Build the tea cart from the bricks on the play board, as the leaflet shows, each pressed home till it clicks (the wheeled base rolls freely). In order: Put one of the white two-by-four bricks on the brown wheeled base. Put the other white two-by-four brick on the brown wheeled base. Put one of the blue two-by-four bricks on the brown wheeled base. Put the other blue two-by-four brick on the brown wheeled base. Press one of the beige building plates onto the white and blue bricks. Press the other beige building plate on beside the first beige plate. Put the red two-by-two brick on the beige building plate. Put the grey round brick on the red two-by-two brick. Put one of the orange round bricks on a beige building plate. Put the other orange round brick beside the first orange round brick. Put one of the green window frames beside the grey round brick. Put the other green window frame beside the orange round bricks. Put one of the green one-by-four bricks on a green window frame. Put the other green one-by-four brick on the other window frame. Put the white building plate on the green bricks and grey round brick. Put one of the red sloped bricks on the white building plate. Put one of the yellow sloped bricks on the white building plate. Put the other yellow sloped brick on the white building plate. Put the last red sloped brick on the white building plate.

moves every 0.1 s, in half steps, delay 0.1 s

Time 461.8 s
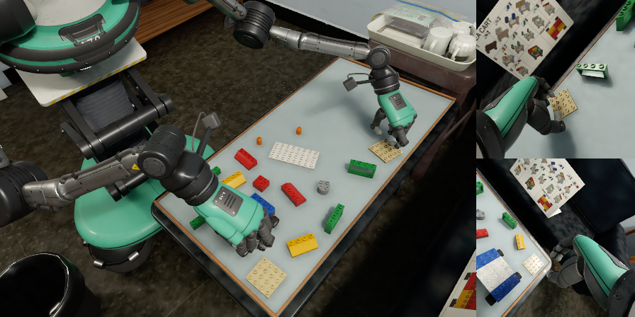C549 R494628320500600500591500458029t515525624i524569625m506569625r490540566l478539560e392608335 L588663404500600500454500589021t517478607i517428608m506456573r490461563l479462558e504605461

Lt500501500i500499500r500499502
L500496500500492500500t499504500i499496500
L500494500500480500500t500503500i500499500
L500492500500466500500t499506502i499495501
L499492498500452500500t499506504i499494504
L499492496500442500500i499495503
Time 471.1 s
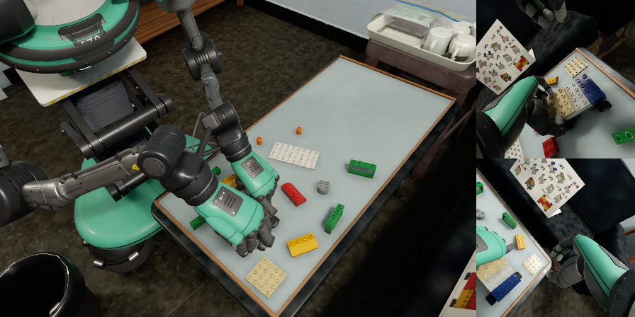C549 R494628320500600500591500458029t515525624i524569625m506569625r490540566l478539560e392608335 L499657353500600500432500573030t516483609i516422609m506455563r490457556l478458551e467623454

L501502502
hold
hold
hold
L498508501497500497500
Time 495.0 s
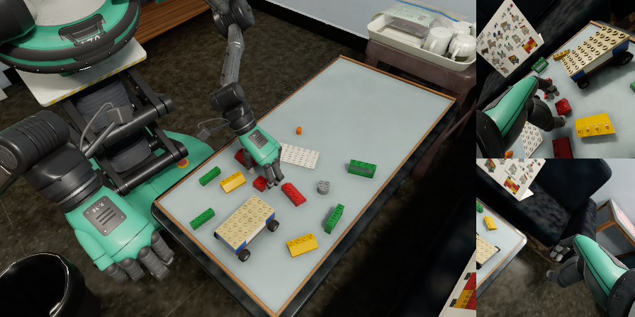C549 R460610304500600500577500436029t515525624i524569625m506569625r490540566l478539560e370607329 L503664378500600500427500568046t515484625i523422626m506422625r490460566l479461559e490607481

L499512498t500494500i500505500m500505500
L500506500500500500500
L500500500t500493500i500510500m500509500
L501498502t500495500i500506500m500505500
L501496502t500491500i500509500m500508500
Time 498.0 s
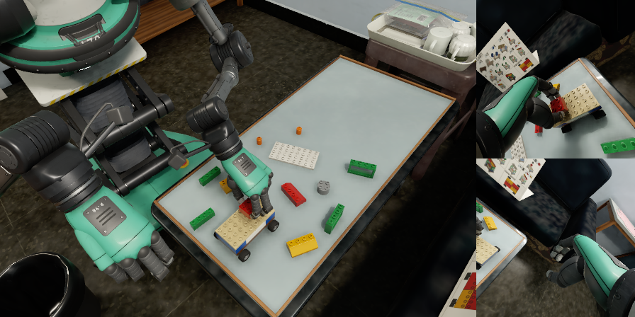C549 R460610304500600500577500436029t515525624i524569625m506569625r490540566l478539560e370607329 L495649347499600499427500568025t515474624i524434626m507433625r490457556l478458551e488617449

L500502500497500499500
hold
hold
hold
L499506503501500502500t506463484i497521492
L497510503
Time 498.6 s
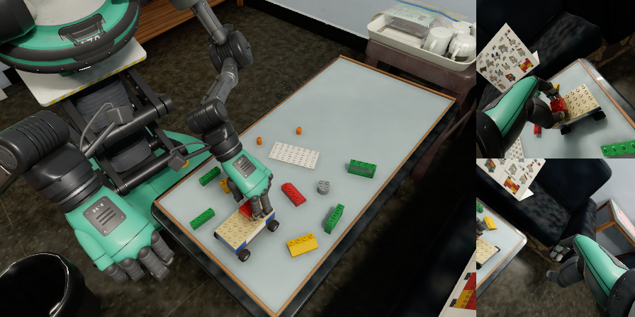C549 R460610304500600500577500436029t515525624i524569625m506569625r490540566l478539560e370607330 L495649347500600498427502568025t515474624i524434626m507433625r490457556l478458551e488617449

L497510503
L498506501
L500506500
L500504500
L500504500
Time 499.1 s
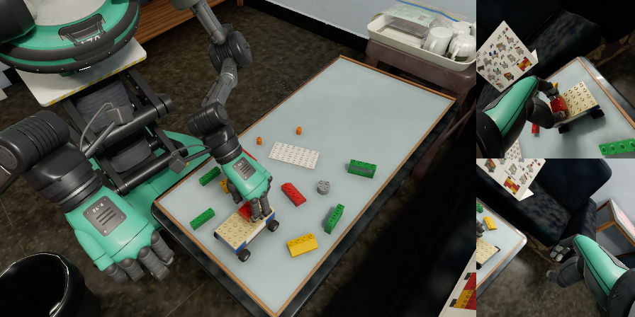C549 R460609304500600500577500436029t515525624i524569625m506569625r490540566l478539560e370607330 L495652347499600498427501568025t516474624i524434626m507433625r490457556l478458551e487617450

L504502499
L503500497
L503500497
L500500500
L499500503
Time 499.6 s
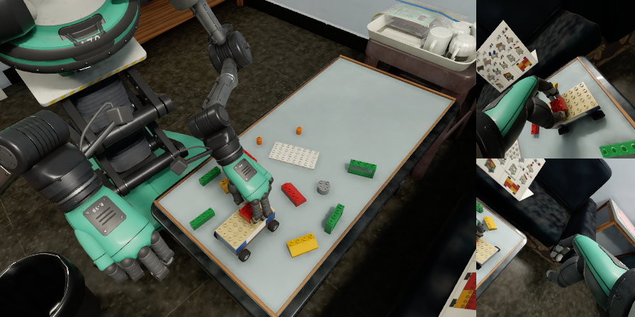C549 R460610304500600500577500436029t515525624i524569625m506569625r490540566l478539560e370607330 L495652347499600498427501568025t516474624i524434626m507434625r490457556l478458551e487617449

L497500503
hold
hold
hold
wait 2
L501502502
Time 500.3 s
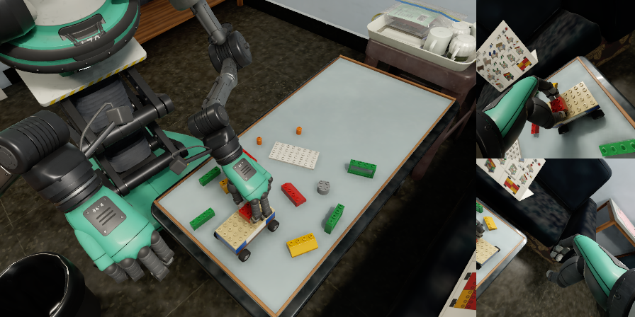C549 R460609304500600500577500436029t515525624i524569625m506569625r490540566l478539560e370607330 L495652347499600498427501568025t516474624i524434626m507433625r490457556l478458551e487617450

hold
hold
hold
L500498500
L500494500
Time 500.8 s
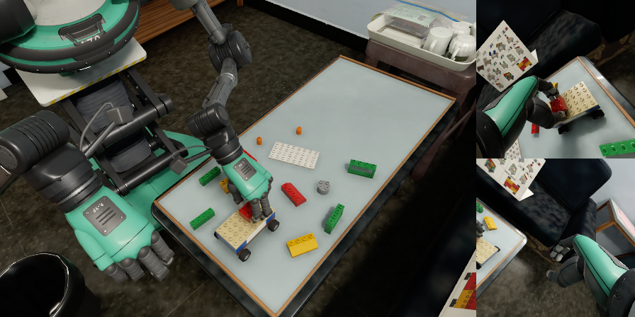C549 R460609304500600500577500436029t515525624i524569625m506569625r490540566l478539560e370607330 L495652347499600498427501568025t516474624i524434626m507433625r490457556l478458551e487617450

L500492500500504500500
L501496502501506502500
L501500502
L501504502
L501506502
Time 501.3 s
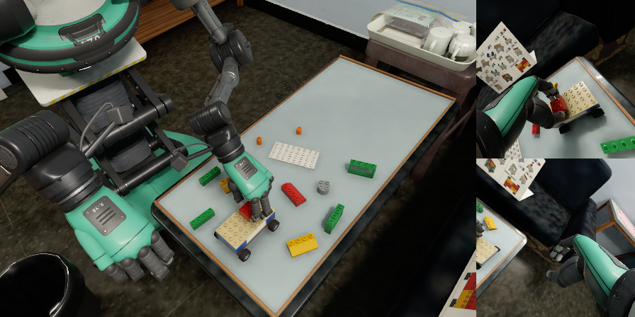C549 R460609304500600500577500436029t515525624i524569625m506569625r490540566l478539560e370607329 L495651348498600499428500570025t516474624i524434626m507433625r490457556l478458551e488617450

hold
L502502499
L503502497
L503502497
L503502497
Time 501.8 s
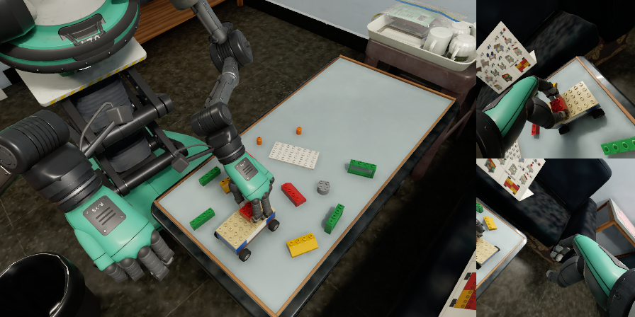C549 R460609304500600500577500436029t515525624i524569625m506569625r490540566l478539560e370607330 L496652347498600498428500570025t516474624i524434626m507434625r490457556l478458551e488617450

L500502500
L497504503
hold
hold
hold
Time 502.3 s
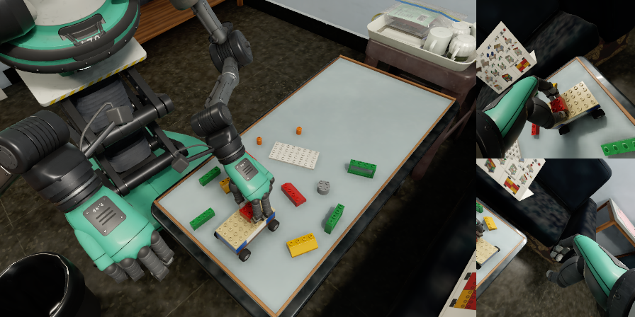C549 R460609304500600500577500436029t515525624i524569625m506569625r490540566l478539560e370607330 L496652347499600498428500570025t516474624i524434626m507434625r490457556l478458551e488617450

L498498501
L498494501
L497494503
L500496506499502503500
L500502506
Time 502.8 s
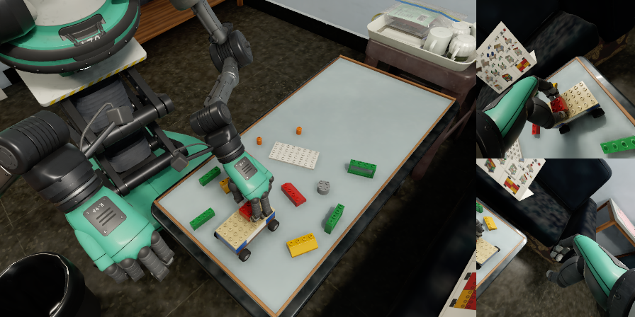C549 R460610304500600500577500436029t515525624i524569625m506569625r490540566l478539560e370607329 L495651348498600499428500570025t516474624i524434626m507434625r490457556l478458551e488617450

L501504502
L502506499
L502506499
L502504499
L503504497
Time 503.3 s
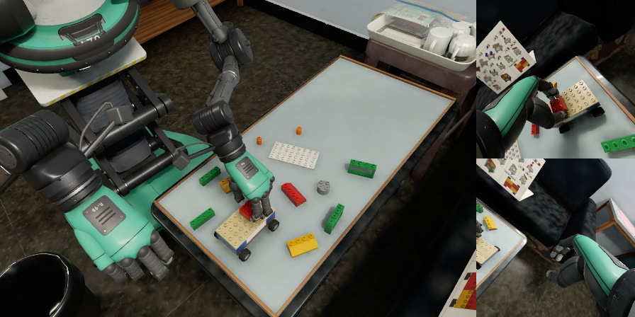C549 R460609304500600500577500436029t515525624i524569625m506569625r490540566l478539560e370607330 L495652348497600498429500570025t516474624i524434625m507434625r490457556l478458551e488617451

hold
L503504497
L502506499
L499506503
hold
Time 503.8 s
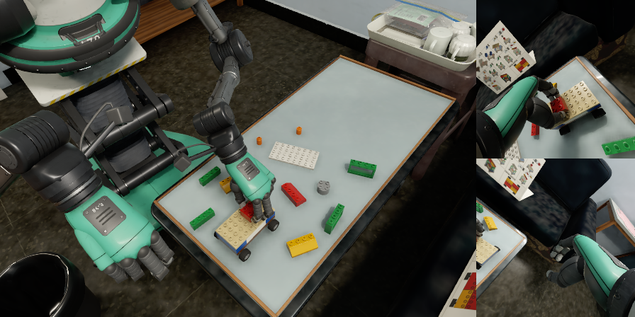C549 R460610304500600500577500436029t515525624i524569625m506569625r490540566l478539560e370607330 L496652348497600498429500570025t517474624i524434625m507434625r490457556l478458551e488617451

hold
L499512503
L499518503
L499522503
L499526503
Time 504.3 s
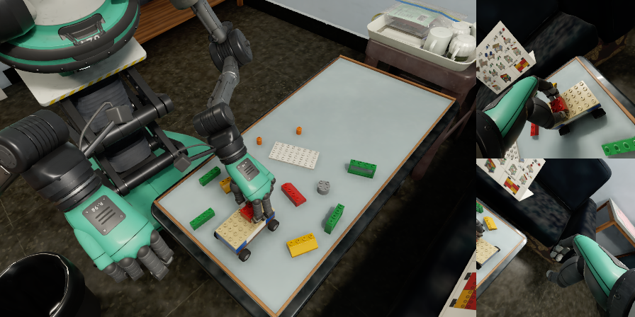C549 R459609304500600500577500436029t515525624i524569625m506569625r490540566l478539560e370607330 L496653348498600497429500570025t517474624i524434625m507434625r490457556l478458551e488617451

Lt503462484i497519493m498517493
hold
hold
hold
L500526506499500498500
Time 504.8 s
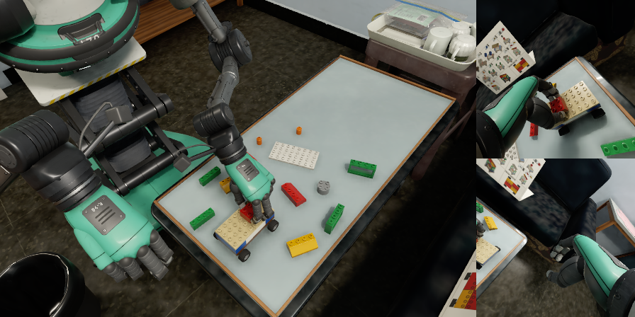C549 R459609304500600500577500436029t515525624i524569625m506569625r490540566l478539560e370607330 L496653347497600497429500571025t516474624i524434625m506434625r490457556l478458551e488617451

L498526507496500495500
L499526509496500493500e499500517
Le500500513
L501526504504498501500
L503526501510498505500
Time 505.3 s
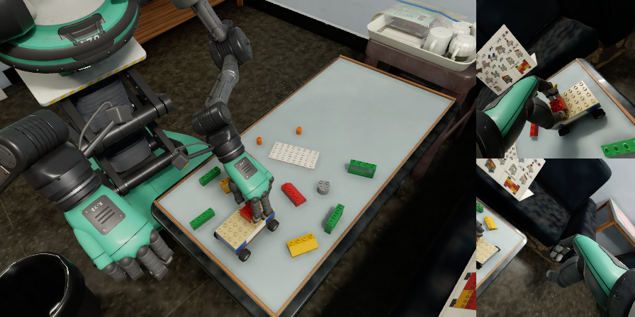C549 R459609304500600500577500436029t515525624i524569625m506569625r490540566l478539560e370607330 L496653348499600494429504571025t516473624i524433625m506433625r490457556l478458551e488617453

L503526501513500508500
L503526501511500509500
L499526504
L498526507504500501500
L496526508501500497500
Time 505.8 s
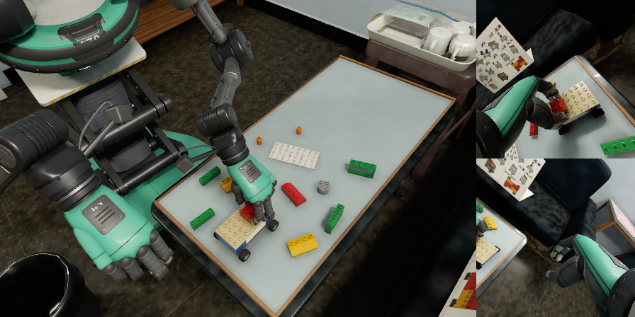C549 R459609304500600500577500436029t515525624i524569625m506569625r490540566l478539560e370607329 L496653347494600499429497570025t516475624i524435625m505435625r490457556l478458551e488617449

L496526508499500496500
hold
hold
hold
L500516506
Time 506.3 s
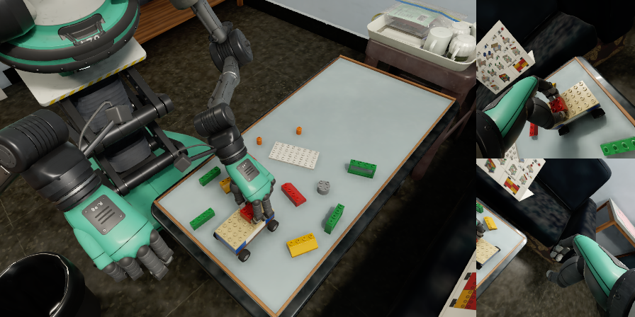C549 R459609304500600500577500436029t515525624i524569625m506569625r490540566l478539560e370607329 L496653347496600497429500571025t516474624i524434625m505434625r490457556l478458551e488617451

L500510506t502471490i498515496m500513495
L497506505t501490498i499505499m500505499
L497504505t500501500i500499500m500499500
Lt500501500i500499500
L499502503t500502500i500499500m500499500
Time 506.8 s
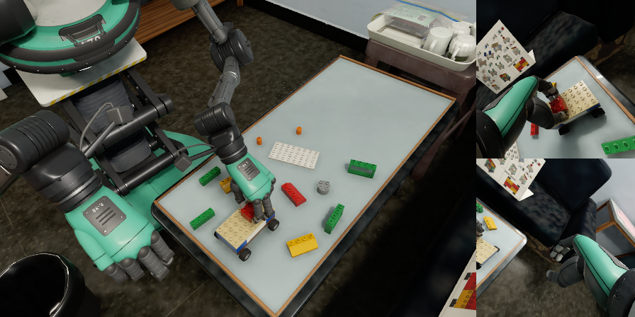C549 R460609304500600500577500436029t515525624i524569625m506569625r490540566l478539560e370607329 L496653348497600498429499570028t516476624i524432625m506432625r490457556l478458551e488617451

Lt500502500i500498500m500498500
L500498500500500500500t500506500i500495500m500495500r500501501l500501501
L498484501501500497500t500506500i500492500m500491500r500501502
L498470501t499499500i500499500m501499500r500503510l501503509
L496470499503500497500t500489498i499507499m500506499r500502509l501502508
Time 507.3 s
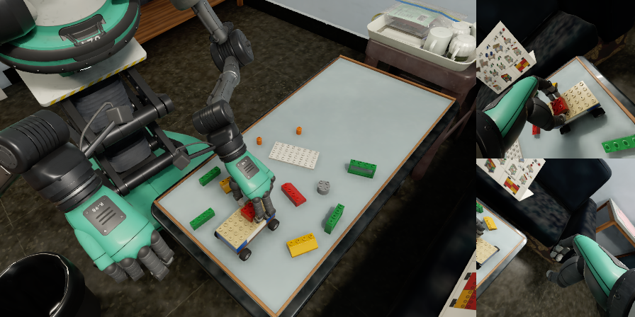C549 R460609304500600500577500436029t515525624i524569625m506569625r490540566l478539560e370607329 L496650348498600499429499571041t516481624i524425626m506425625r490458557l478459552e488617451

L496480499503500497500t499496500i500503500m500502500r500501507
L496488499501500497500t500495500i500505500m500504500
Li500504501m500504501
Lt500497500i500505500
L500504500t500496500i500506500m500505500
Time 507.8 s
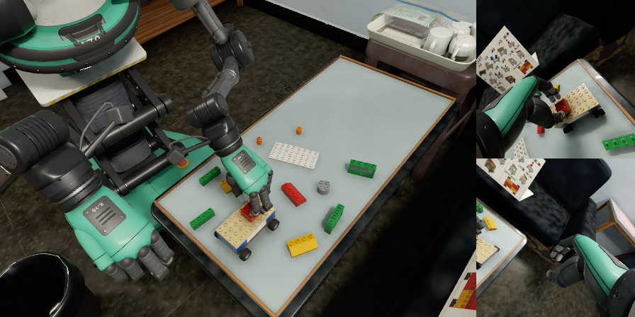C549 R460609304500600500577500436029t515525624i524569625m506569625r490540566l478539560e370607329 L495646348500600500429500570025t515473624i524433626m506433626r490460566l479461559e489617449

L500508500i500506499m500506499
L498512501t500496500i500506500m500506500
L499512503t500497500i500505500m500505500e505498503
L501512502t500496500i500502500m500505500
L499516503t500496500i500499499m500505500
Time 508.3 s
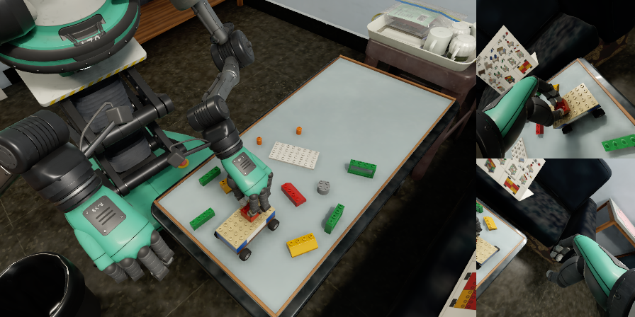C549 R460609304500600500577500436029t515525624i524569625m506569625r490540566l478539560e370607329 L495648348500600499429500570013t515468624i524440626m506441625r490460566l479461559e489617449

L497518503t499496500
L497520503t499496500i500498500m500503501
L499520503t500496500i500498501m500502502
L499518504t500495500i500498501m501501502
Lt500494500m501501502
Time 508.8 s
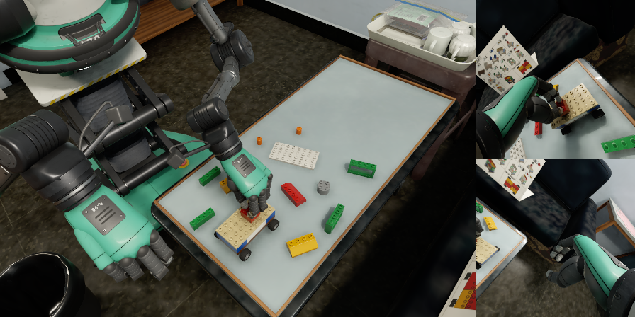C549 R459609304500600500577500436029t515525624i524569625m506569625r490540566l478539560e370607329 L495649347500600499429501571004t515464625i523440625m506449624r490460566l479461559e489617449

Lt500494500
Lt501492498i500502500m500501500
Lt503478491i499509498m499506496r500500498l500500498
Lt504473487i498512496m499509494
L501512504t503482491i498509497m499504496
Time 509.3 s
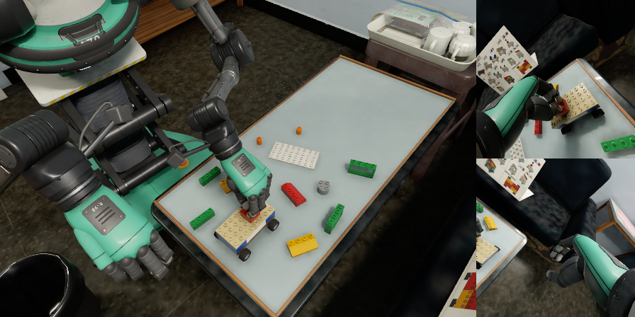C549 R459609304500600500577500436029t515525624i524569625m506569625r490540566l478539560e370607329 L495649348500600498429501571000t515459624i524439625m506452624r490460565l479461558e489617449

L503504503t501496497i499505499m499495500r500500501l500500501
L503498501t501506500i500502500m499489502r500500502
L503490501t501507500i500501500l500500502
L508478506502496499500t501507501i500501500m500493502
L521472512500492500500t500505501i500499500m500496501
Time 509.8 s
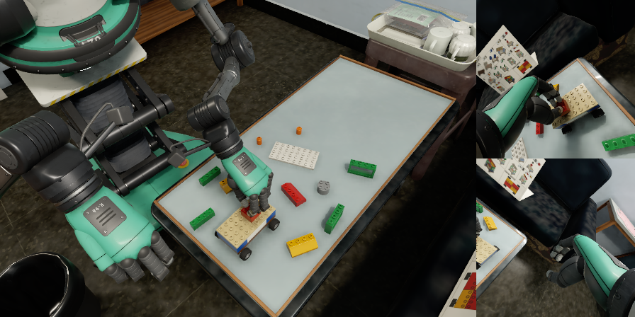C549 R460609304500600500577500436029t515525624i524569625m506569625r490540566l478539560e370607329 L495647348500600500429500570009t515465624i524440625m506442625r490460566l478461559e489617449

L541482525500486500500t500507501i500494500m500493500
L563496534500480500500t500502500i500497500m500497500
L578502540500476500500t500506500i500493500m500493500
L586504546502472499500t500501500i500498500m500498500e519486532
L590508547502472499500t500507500i500493500m500493500
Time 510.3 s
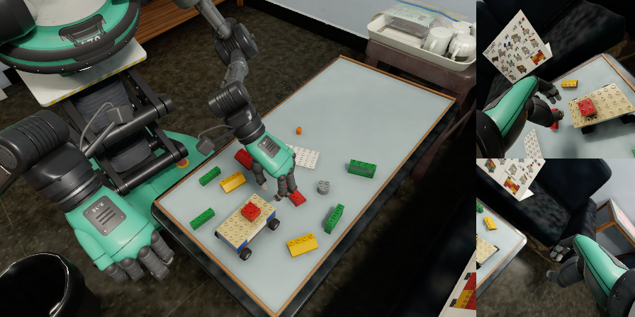C549 R460609304500600500577500436029t515525624i524569625m506569625r490540566l478539560e370607329 L510644356499600500418500557022t515472624i524435625m506434625r490460566l478461560e492615454

L592512546500472500500t500511500i500490500m500490500
L595516548500472500500t500511500i500489500m500489500
L595516548500472500500
L578524540500476500500
L557530528501482497500e507494508
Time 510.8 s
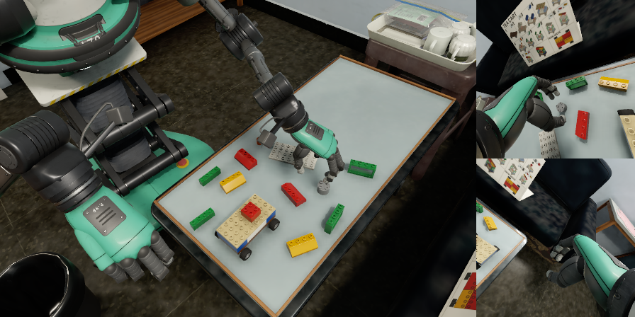C549 R460609304500600500577500436029t515525624i524569625m506569625r490540566l478539560e370607329 L536648369499600500406499534046t515483624i524422625m506422625r490460566l478461560e495612461

L533532517501490497500t500501500
L513526508
L501516504
hold
hold
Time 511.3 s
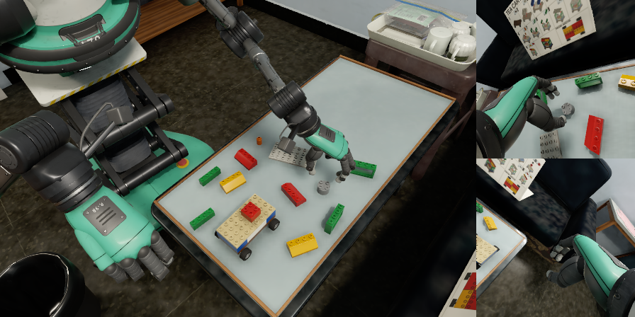C549 R460609304500600500577500436029t515525624i524569625m506569625r490540566l478539560e370607329 L542655372500600500404500528047t515484624i524422625m506422625r490460566l478461560e495611462

L500500500
L500504500
L500522500
L502540499
L502548499
L500544500
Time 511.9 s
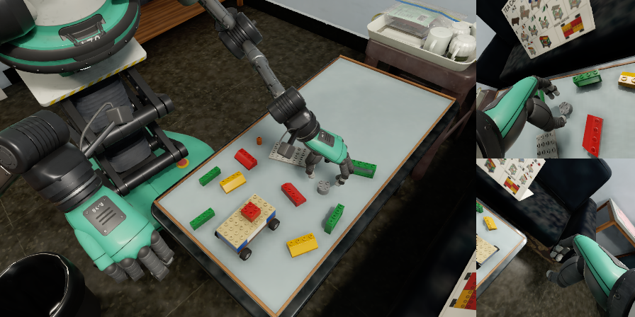C549 R460609304500600500577500436029t515525624i524569625m506569625r490540566l478539560e370607329 L542659372500600500404500528047t515484624i524422625m506422625r490460566l478461560e494612462

L500532500
L500518500t500497500i500503500m500503500
L498508501t500495500i500505500m500505500
L499504503t500492500i500507500m500508500
L501500502i500507500m500505500
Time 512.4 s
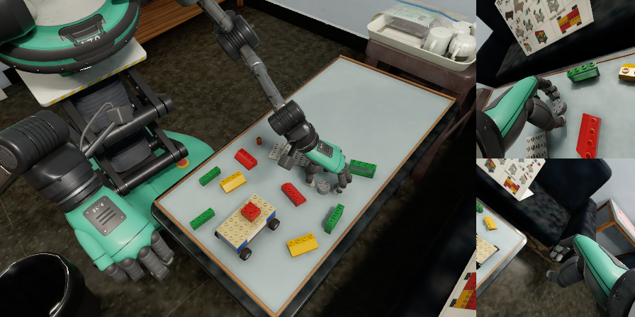C549 R460609304500600500577500436029t515525624i524569625m506569625r490540566l478539560e370607329 L542667372500600500404500528042t515482625i524425625m506425625r490460566l478461560e493613461

L500496500500498500500t500494500i500507500m500507500
L500498500t500491500i500510500m500510500
Lt500494500i500506500m500506500
L499500503t501486496i499506498m500505497r500500499l501500499
L499498503t503472489i498511495m499510494r500500497l501500497
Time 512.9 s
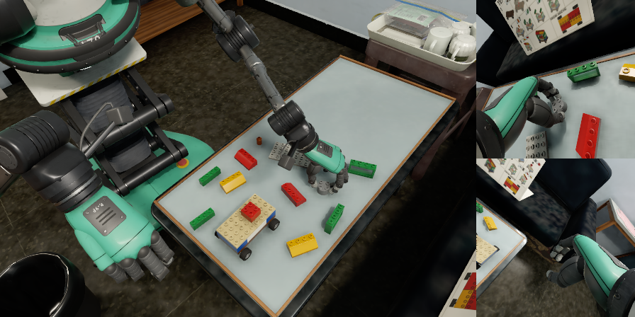C549 R460609304500600500577500436029t515525624i524569625m506569625r490540566l478539560e370607329 L542667372500600500404500527026t515475625i524434626m506434626r490460566l478461560e493613461

L499490503t504463483i497517493m499515492
L501480502t504466485r500500497l501500497
L501468502t504466485i497521493m500518492r500500497l501500497
L501460502
L500472500r500500497l500500498
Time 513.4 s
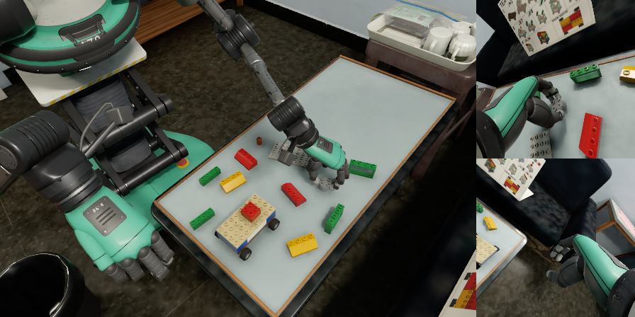C549 R460609304500600500577500436029t515525624i524569625m506569625r490540566l478539560e370607329 L542663373500600500404500527023t515471624i524433625m506434625r490460562l479461556e493613462

Lr500500497l500500498
hold
hold
L487482493500504500500r499499498l500499499
L472466486500508500500e507494502
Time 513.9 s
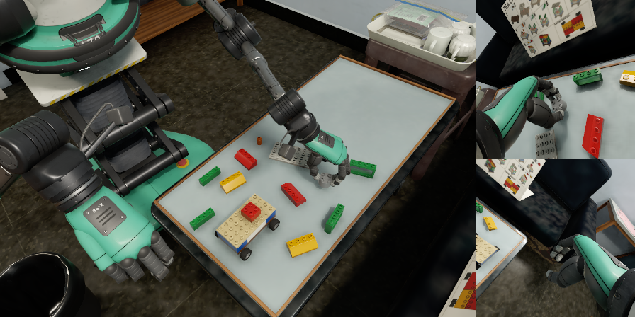C549 R460610304500600500577500436029t515525624i524569625m506569625r490540566l478539560e370607329 L542660373500600500404500527023t515472624i525433625m506434625r491460558l479461553e494612462

L448460475497516499500
L424460465497522499500r500498499l500499499
L403458459500528500500
L395456454500532500500
L393456452498532501500e495508472
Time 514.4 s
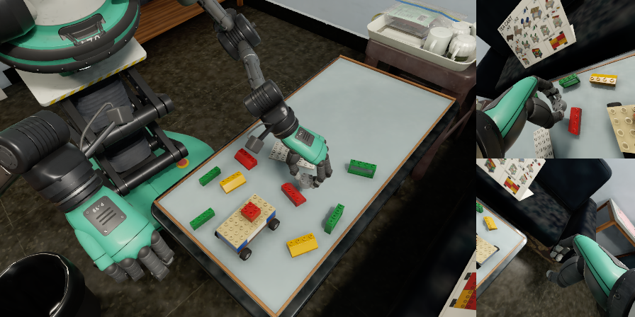C549 R460610304500600500577500436029t515525624i524569625m506569625r490540566l478539560e370607330 L526649365501600499410501543023t515472624i525433625m506434625r490458556l478459551e493613461

L393456452498532501500
L399464454498530501500
L413474458498524501500
L440498471501518502500
L467520483501510502500
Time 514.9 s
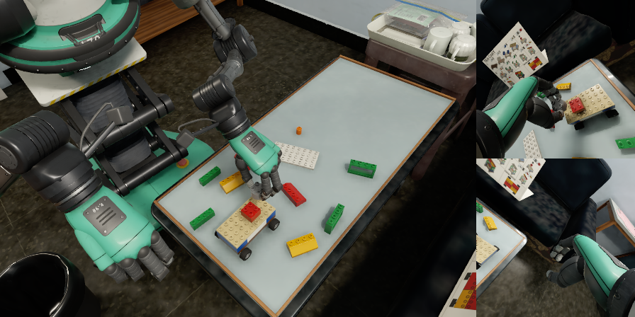C549 R460609304500600500577500436029t515525624i524569625m506569625r490540566l478539560e370607329 L499639353501600498425502566023t515472624i525433625m506434625r490458556l478459551e490616452

L486526496
L496518501498502501500
hold
L502502499
hold
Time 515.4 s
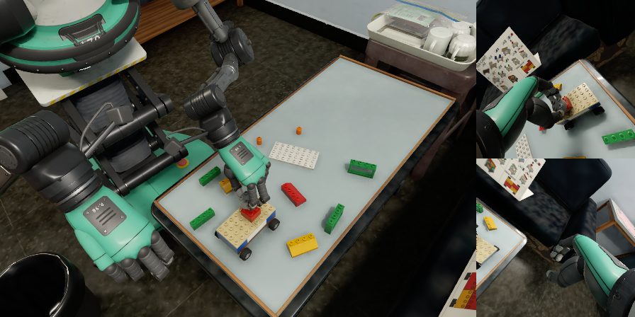C549 R460609304500600500577500436029t515525624i524569625m506569625r490540566l478539560e370607329 L494644351500600498428502570023t515472624i525433625m506434625r490458556l478459551e489617452

hold
L505506496500498500500
L510512493
L508512493
L505508496
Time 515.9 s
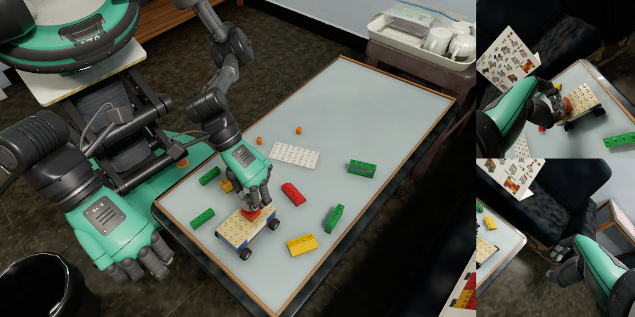C549 R460609304500600500577500436029t515525624i524569625m506569625r490540566l478539560e370607329 L495645350500600498428502569023t515472624i525433625m506434625r490458556l478459551e489617451

L500506500
L499504498
hold
L503502497
L503500497t505466485i496521492m499517493r499499499l500499500
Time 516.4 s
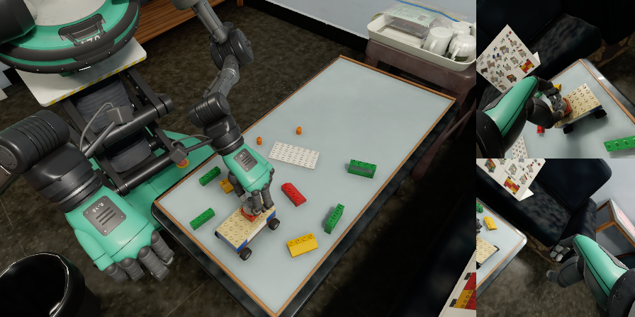C549 R460609304500600500577500436029t515525624i524569625m506569625r490540566l478539560e370607329 L496647349500600498428502569023t515472624i525433625m506434625r490458556l478459551e488617451

L503500497
L500502500
L499504503
L499504503
hold
